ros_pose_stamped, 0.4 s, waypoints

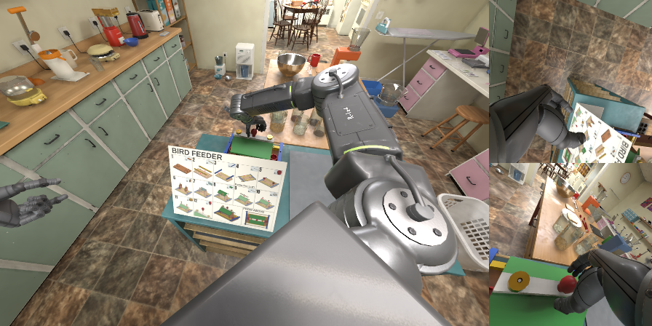R 564 -408 183, 0 0 -100, 19 -98 0, 48, tips 13 9 105, 17 69 105, 4 70 105, -11 70 103, -24 72 92. L 505 202 355, 22 -89 -40, 2 -41 91, 25, tips 13 -13 105, 13 -66 106, 6 -37 62, -8 -34 56, -18 -33 50. Base. Head -35 52. Camera 116 -43 686, 50 -35 -79, -57 -82 0
right_pose: {position: {x: 0.5640, y: -0.4082, z: 0.1830}, orientation: {x: -0.995, y: -0.098, z: 0.000, w: 0.000}}
right_gripper: {position: 0.0483}
right_thumb: {thumb_x: 0.0131, thumb_y: 0.0088, thumb_z: 0.1047}
right_index: {index_x: 0.0172, index_y: 0.0695, index_z: 0.1052}
right_middle: {middle_x: 0.0036, middle_y: 0.0700, middle_z: 0.1053}
right_ring: {ring_x: -0.0110, ring_y: 0.0699, ring_z: 0.1025}
right_little: {little_x: -0.0235, little_y: 0.0715, little_z: 0.0916}
left_pose: {position: {x: 0.5048, y: 0.2019, z: 0.3552}, orientation: {x: 0.834, y: 0.067, z: 0.089, w: 0.541}}
left_gripper: {position: 0.0253}
left_thumb: {thumb_x: 0.0129, thumb_y: -0.0131, thumb_z: 0.1045}
left_index: {index_x: 0.0129, index_y: -0.0655, index_z: 0.1057}
left_middle: {middle_x: 0.0055, middle_y: -0.0365, middle_z: 0.0624}
left_ring: {ring_x: -0.0084, ring_y: -0.0338, ring_z: 0.0557}
left_little: {little_x: -0.0176, little_y: -0.0333, little_z: 0.0499}
base: {forward: 0.0000, left: 0.0000, turn_left: 0.000}
head: {pan: -0.611, tilt: 0.906}

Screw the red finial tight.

right_pose: {position: {x: 0.5633, y: -0.4085, z: 0.1826}, orientation: {x: -0.912, y: -0.409, z: 0.000, w: 0.001}}
right_gripper: {position: 0.0487}
right_thumb: {thumb_x: 0.0132, thumb_y: 0.0082, thumb_z: 0.1047}
right_index: {index_x: 0.0174, index_y: 0.0704, index_z: 0.1052}
right_middle: {middle_x: 0.0038, middle_y: 0.0703, middle_z: 0.1051}
right_ring: {ring_x: -0.0110, ring_y: 0.0702, ring_z: 0.1025}
right_little: {little_x: -0.0235, little_y: 0.0716, little_z: 0.0915}
left_pose: {position: {x: 0.5046, y: 0.2018, z: 0.3553}, orientation: {x: 0.834, y: 0.068, z: 0.088, w: 0.541}}
left_gripper: {position: 0.0254}
left_thumb: {thumb_x: 0.0130, thumb_y: -0.0130, thumb_z: 0.1045}
left_index: {index_x: 0.0129, index_y: -0.0656, index_z: 0.1057}
left_middle: {middle_x: 0.0055, middle_y: -0.0365, middle_z: 0.0625}
left_ring: {ring_x: -0.0084, ring_y: -0.0338, ring_z: 0.0550}
left_little: {little_x: -0.0175, little_y: -0.0332, little_z: 0.0499}
base: {forward: -0.0001, left: -0.0002, turn_left: 0.000}
head: {pan: -0.608, tilt: 0.907}
